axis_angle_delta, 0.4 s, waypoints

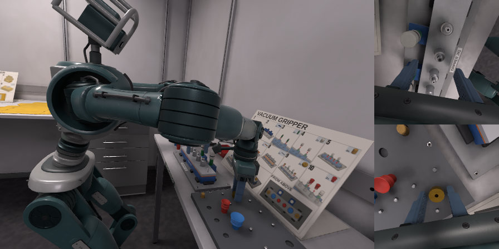R 477 -315 19, -1 0 -100, 40 91 0, 38. L 420 -90 70, 0 1 -100, -100 -1 0, 68. Base. Camera 149 -727 345, 31 92 -24, 95 -29 10

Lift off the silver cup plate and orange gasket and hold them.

right position: 0.0 0.0 0.0; rotation: -0.01 -0.02 1.00 0.5
left position: 0.1 0.0 -3.1; rotation: -0.03 -0.09 -1.00 0.4
base: -0.1 0.0 0.0
